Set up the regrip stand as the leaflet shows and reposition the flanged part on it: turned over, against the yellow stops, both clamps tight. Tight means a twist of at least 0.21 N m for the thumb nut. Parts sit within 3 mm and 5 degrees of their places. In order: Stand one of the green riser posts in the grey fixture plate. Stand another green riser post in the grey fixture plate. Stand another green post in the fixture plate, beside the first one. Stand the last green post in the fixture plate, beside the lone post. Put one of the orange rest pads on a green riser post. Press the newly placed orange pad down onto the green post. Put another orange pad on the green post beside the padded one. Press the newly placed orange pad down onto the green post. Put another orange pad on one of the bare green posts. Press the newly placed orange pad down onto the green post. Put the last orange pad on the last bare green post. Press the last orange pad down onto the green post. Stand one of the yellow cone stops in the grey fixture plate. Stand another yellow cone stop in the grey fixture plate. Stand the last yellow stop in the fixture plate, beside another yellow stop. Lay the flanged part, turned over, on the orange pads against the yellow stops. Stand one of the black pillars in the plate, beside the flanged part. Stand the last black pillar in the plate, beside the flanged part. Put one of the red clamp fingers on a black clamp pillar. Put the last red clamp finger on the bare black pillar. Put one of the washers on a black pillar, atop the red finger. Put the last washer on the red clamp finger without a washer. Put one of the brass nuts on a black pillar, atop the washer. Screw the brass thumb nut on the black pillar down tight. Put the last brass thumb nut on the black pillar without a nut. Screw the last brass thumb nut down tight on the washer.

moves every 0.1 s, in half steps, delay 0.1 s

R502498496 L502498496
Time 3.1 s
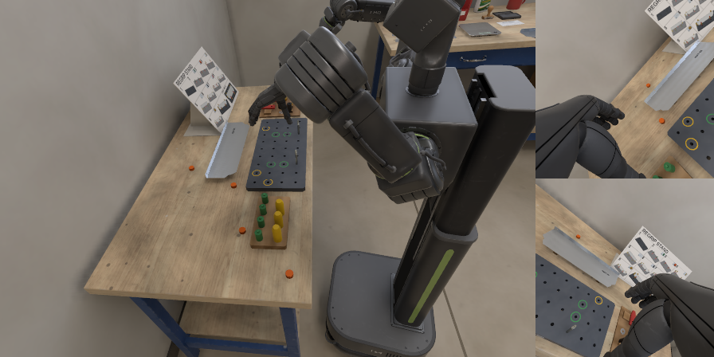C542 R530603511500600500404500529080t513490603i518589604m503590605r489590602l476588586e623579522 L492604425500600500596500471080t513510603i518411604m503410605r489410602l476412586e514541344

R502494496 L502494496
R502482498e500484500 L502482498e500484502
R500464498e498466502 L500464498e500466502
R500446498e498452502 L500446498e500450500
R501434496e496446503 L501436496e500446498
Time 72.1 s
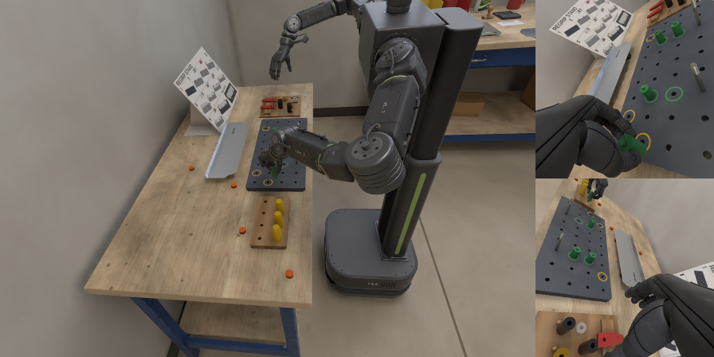C542 R505637574500600500433500426080t513490603i518589604m503590605r489590602l476588586e591580607 L490659438500600499561500421015t513475604i520449606m505446605r492465548l482465543e543593358

L539504636
L535518619
L527540588
L517548553
L511536526
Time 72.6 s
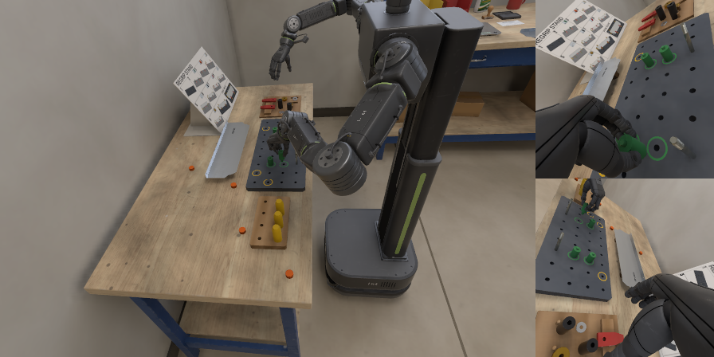C542 R505637575500600500433500426080t513490603i518589604m503590605r489590602l476588586e591580607 L496663463500600500561500421015t513475604i520449606m505446605r492464547l482465543e529607371

hold
hold
L502500498
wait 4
L501498496
hold
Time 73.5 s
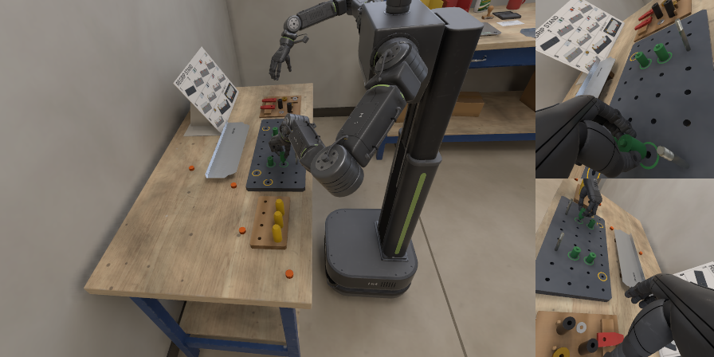C542 R505637574500600500433500426080t513490603i518589604m503590605r489590602l476588586e591580607 L497667465499600500561500421015t513475604i520449606m505446605r492464547l482465543e528611373

hold
hold
L504502499502500498500
L504506499502500496500
L504510499
L502508498
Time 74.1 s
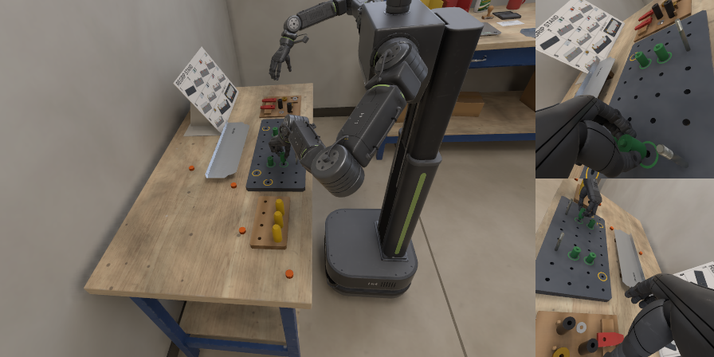C542 R505637574500600500433500426080t513490603i518589604m503590605r489590602l476588586e591580607 L497667464501600501561500421015t513475604i520449606m505446605r492464547l482465543e529611373

L502506500
hold
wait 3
L500500498
L500502498
L500504498
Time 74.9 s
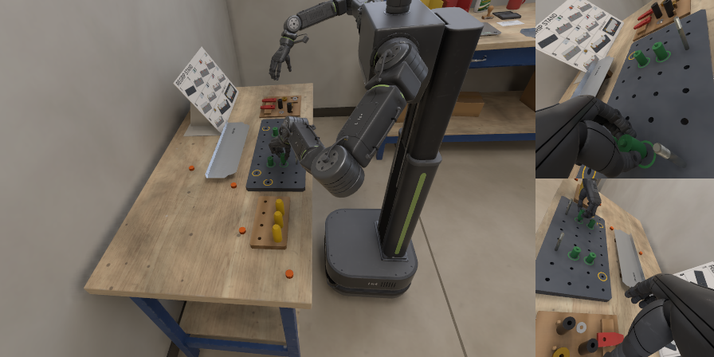C542 R505637574500600500433500426080t513490603i518589604m503590605r489590602l476588586e591580607 L497669465501600501561500421015t513475604i520449606m505446605r492464547l482465543e529611373

L502508498
L502512498
L502518498t503489497m499506498
L502520498
L502516498
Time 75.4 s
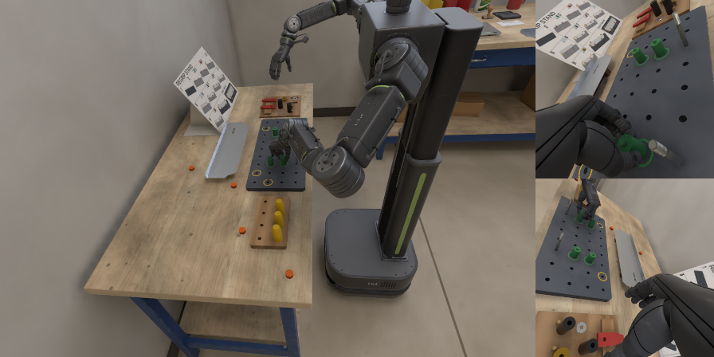C542 R505637574500600500433500426080t513490603i518589604m503590605r489590602l476588586e591580607 L497671465501600501561500421015t514475604i520449606m505447605r492464547l482465543e529612374

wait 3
Lt500494499i499504499m500502499
Lt500501500i500500501m500501500
Li500499500m500499500
Lt500501500i500498500m500498500
Lt500502500i500498499m500497500
Lt500503500i500497500m500497500
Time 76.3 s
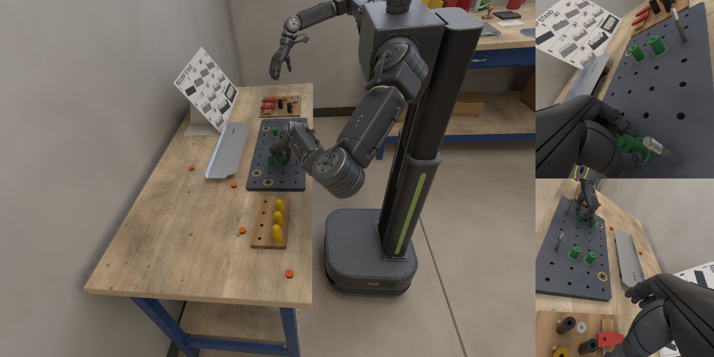C542 R505637574500600500433500426080t513490603i518589604m503590605r489590602l476588586e591580607 L497673465501600501561500421018t514477605i520447606m504445605r492464547l482465543e529613374

Lt499508500i500490499m500492500r500500501l500500502
Lt499506500r500502505l500501502
Lm501495500l500502505
Lr500501503l500501503
Lr500500502
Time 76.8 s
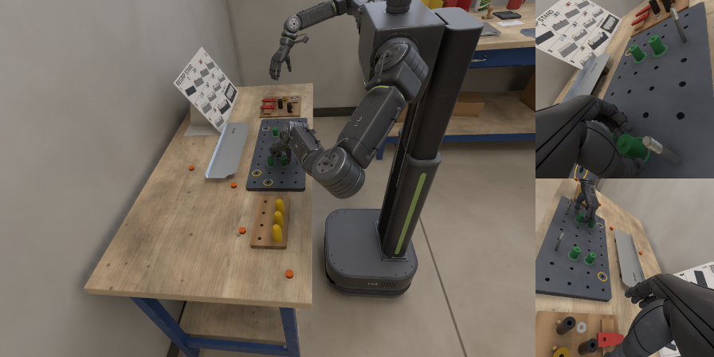C542 R505637574500600500433500426080t513490603i518589604m503590605r489590602l476588586e591580607 L497673465501600501561500421034t513484605i520437605m505437605r492466552l482467546e529613374

Lr500500502l500500501
Lt499500500r500501502
Lr500500502l500500501
L500480498r500500502l501500502
L500444498e489470493
L479428489500488500500
L445436475500468500500
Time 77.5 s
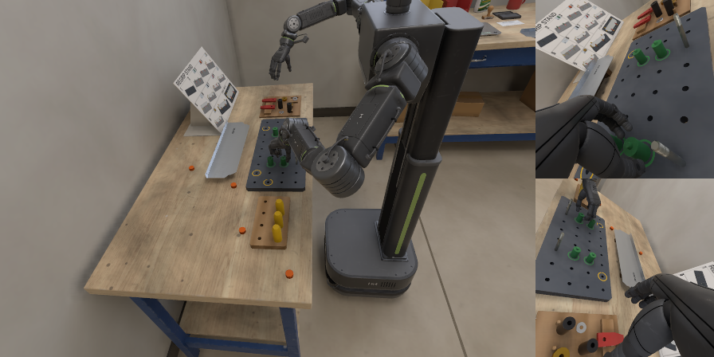C542 R505637574500600500433500426080t513490603i518589604m503590605r489590602l476588586e591580607 L497668464501600501561500421035t513484605i520436605m505437605r492466555l482467549e529612374

L408464460500446500500
L384488449500432500500
L372504445498424502500
L366512442498422502500
L366514442498420502500e469514540
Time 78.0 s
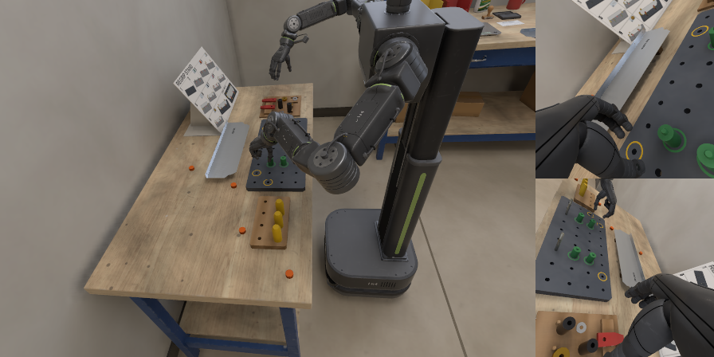C542 R505637574500600500433500426080t513490603i518589604m503590605r489590602l476588586e591580607 L476663456501600501587500451035t512484605i520436605m505437605r492466556l482467550e527609374

L364516442498420502500
L380522448498424504500
L403534457498430504500
L437538470498444504500
L468528484
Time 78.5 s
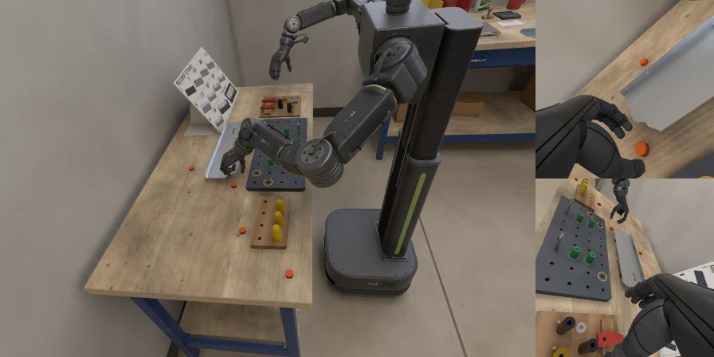C542 R505637574500600500433500426080t513490603i518589604m503590605r489590602l476588586e591580607 L452667446501600501600499502035t512484605i520436605m505437605r492466556l482467550e520612383

L487514492498484502500
hold
hold
hold
L502518496500490502500
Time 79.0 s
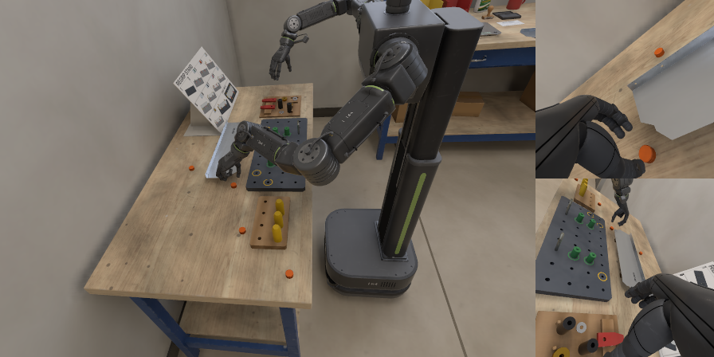C542 R505637574500600500433500426080t513490603i518589604m503590605r489590602l476588586e591580607 L449670444500600500599500513035t512484605i520436605m505437605r492466556l482467550e519615388

L502536496500482500500
L502552496500482500500
L504556499
L502542498
hold
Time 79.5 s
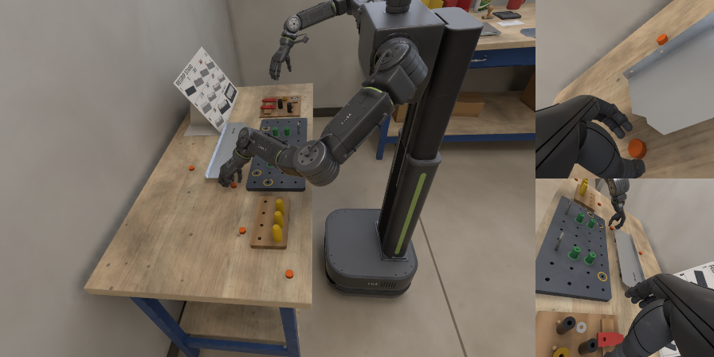C542 R505637574500600500433500426080t513490603i518589604m503590605r489590602l476588586e591580607 L449678444500600500598500522035t512484605i520436605m505437605r492466556l482467550e519619391

L502508498
hold
hold
hold
Lt500495500i499505500m500505500
hold
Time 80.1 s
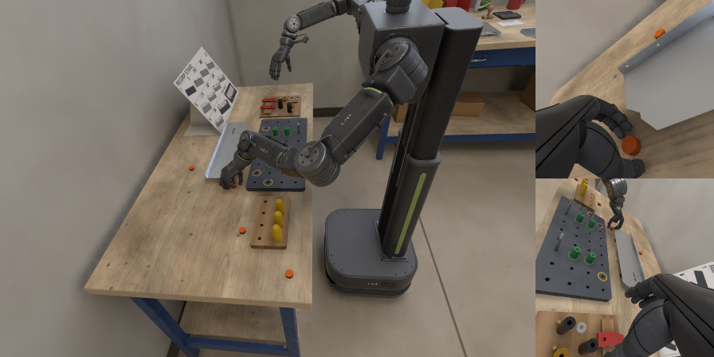C542 R505637574500600500433500426080t513490603i518589604m503590605r489590602l476588586e591580607 L449680444500600500598500522034t512484605i520437605m505437605r492466556l482467550e520620392

Lt500494500i500505500m500505500
Lt500495500i500504500m500505500
Lt500495500i500504500m500505500
Lt500495500i500505500m500505500
Lt500494500i500505500m500505500
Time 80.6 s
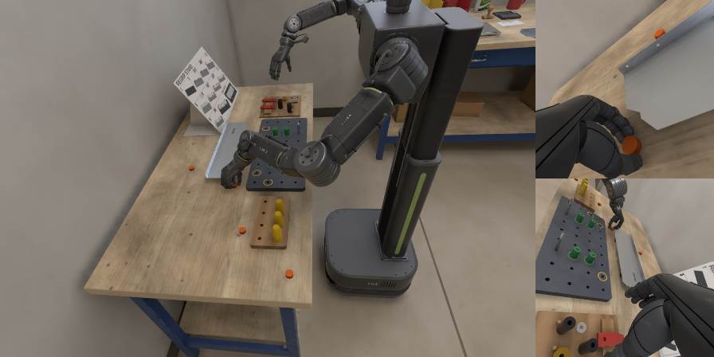C542 R505637574500600500433500426080t513490603i518589604m503590605r489590602l476588586e591580607 L449680444500600500598500522020t512478605i520444605m505446605r492466556l482467550e520620392

Lt500494499i500505500m500505500
Lt500496499i500501500m500501500
Lt501492497i499502499m500502498r500500499
Lt501489497i499503499m500503498r500500497l500500498
hold
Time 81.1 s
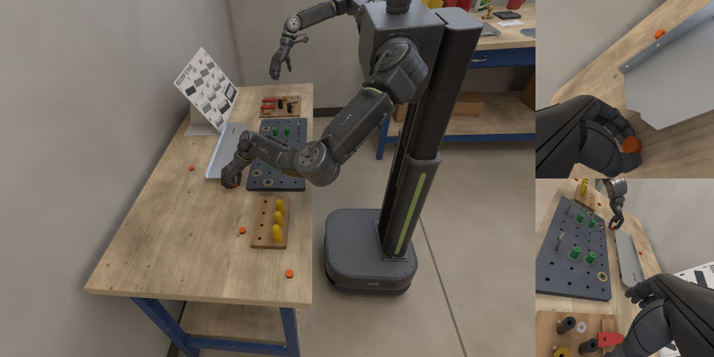C542 R505637574500600500433500426080t513490603i518589604m503590605r489590602l476588586e591580607 L449680444500600500598500522017t513477605i520447606m506448606r492466555l482467550e520620392

L502484498m499505499
L502458498t500491498i500504499r500500498l500500498e493480489
L506434501e490470485
L511420506
L523420511500506500500m500505498r500500498l500499498
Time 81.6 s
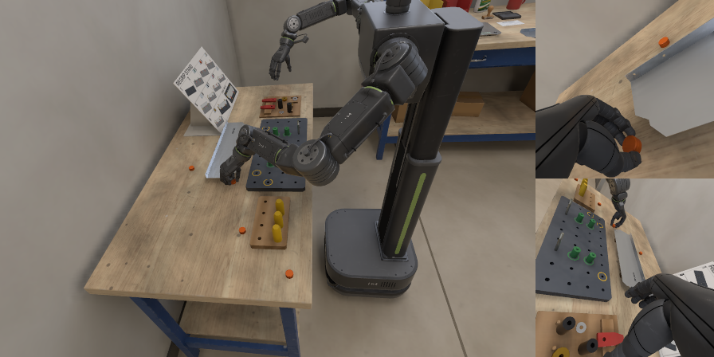C542 R505637574500600500433500426080t513490603i518589604m503590605r489590602l476588586e591580607 L449674444500600500598500522015t512475605i520446606m505448606r492466552l482467546e519618390

L534426519500518500500
L549438527500534500500
L562448536500550500500r500499499l500499499
L577460544500562498500
L588468550502568498500
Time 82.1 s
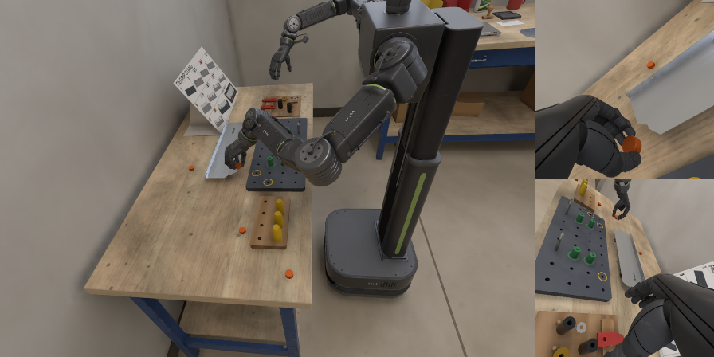C542 R505637574500600500433500426080t513490603i518589604m503590605r489590602l476588586e591580607 L458660450499600499600501502015t512475605i520447606m505448606r492466549l482466544e519612385

L596476555502568498500r499499499e514482470
L600478555502570498500e509480477
L596486555500568498500
L586500550500566498500
L570524539502554498500
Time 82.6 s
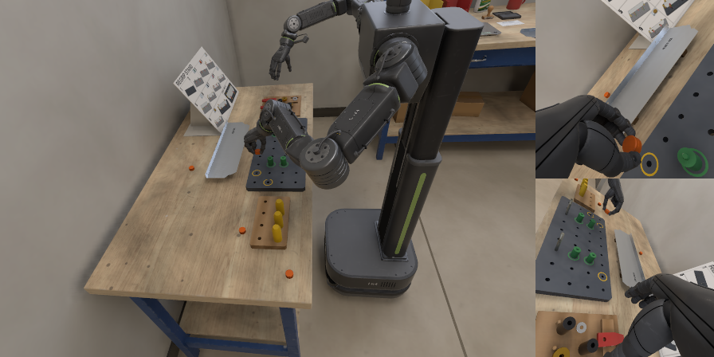C542 R505637574500600500433500426080t513490603i518589604m503590605r489590602l476588586e591580607 L476656461499600499590500456015t512475605i520447606m505448606r491465549l482465544e522609379

L551552527502534500500
L532560514
L517544506
Lt501492498i499505498
hold
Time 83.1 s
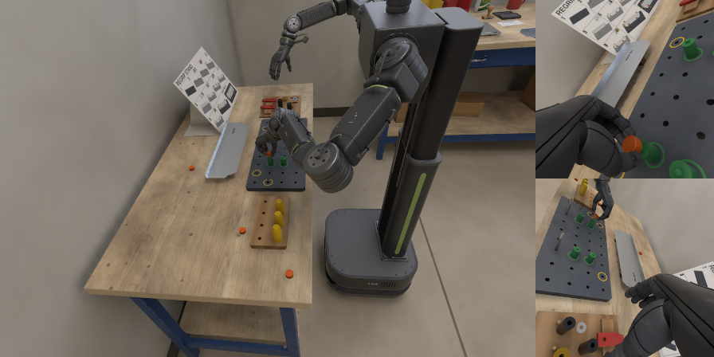C542 R505637574500600500433500426080t513490603i518589604m503590605r489590602l476588586e591580607 L484664465499600500580500440015t512475605i520447606m505448606r491465548l482465544e524612379

hold
hold
L502502500498500504500
L504506502495500507500
L504506502
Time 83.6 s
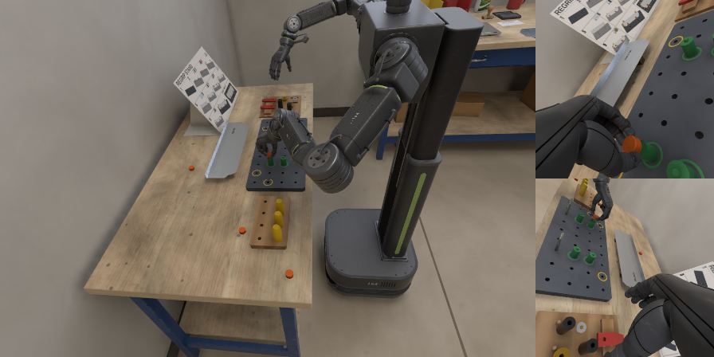C542 R505637574500600500433500426080t513490603i518589604m503590605r489590602l476588586e591580607 L484665466499600499580501439015t512476605i520447605m505448606r491465548l482465544e524613379

hold
hold
hold
L500502498
L501502496
L501504496
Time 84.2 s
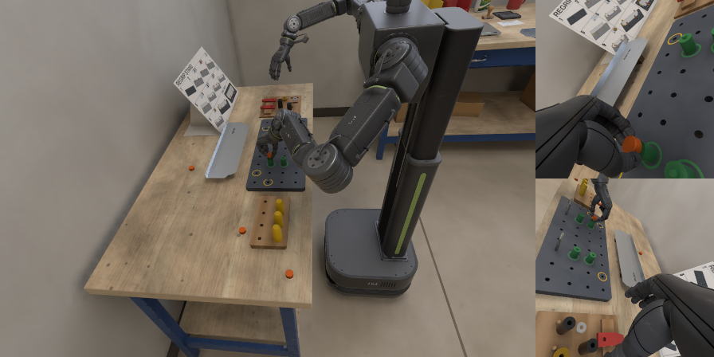C542 R505637574500600500433500426080t513490603i518589604m503590605r489590602l476588586e591580607 L484666466496600498580502439015t512476605i520447605m505448606r491465548l482465544e524614380

L502506496
L502508498
L502508498
L500506498
hold
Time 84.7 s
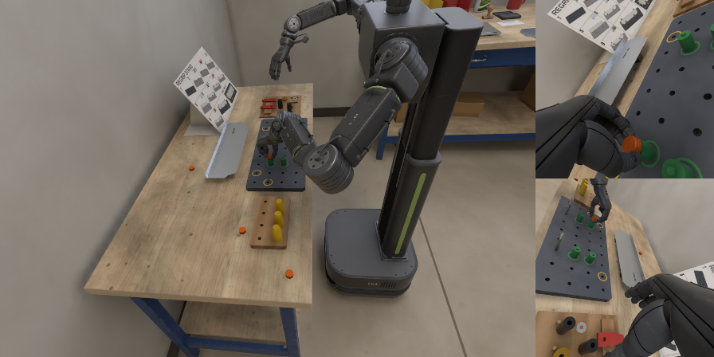C542 R505637574500600500433500426080t513490603i518589604m503590605r489590602l476588586e591580607 L484667466496600498580502439015t512476605i520447605m505448606r491465548l482465544e525615380

hold
hold
Lt500496499i499502500m500502499
Lt500499500i500500501m500501500
Lt500501500i500499500m500499500
Lt500502500i500498499m500498500
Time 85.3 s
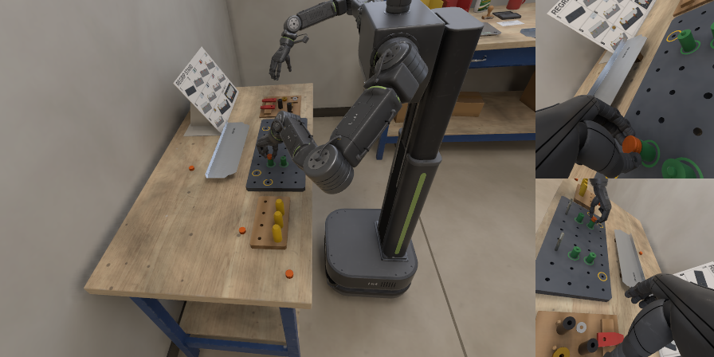C542 R505637574500600500433500426080t513490603i518589604m503590605r489590602l476588586e591580607 L484668466496600498580502439017t512476605i520446606m505448606r491465548l482465544e525615380

L502500498t500502500i500498499m500497500
Lt500503500i500497500m500497500
Lt500505500i500495501m500493500r500500502l500500501
Lt500504500l500500502
Li500497500r500501505l500502504
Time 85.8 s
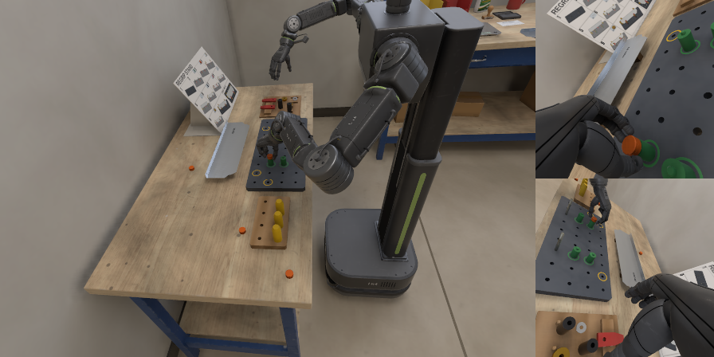C542 R505637574500600500433500426080t513490603i518589604m503590605r489590602l476588586e591580607 L484668466496600498580502439027t512481605i520442605m505441606r491465549l482465545e525615380

Lt501500500l500501503
Lr500501504
Ll501500501
hold
Ll500500501
L502490498500500498500l500500501
L500476498503500494500
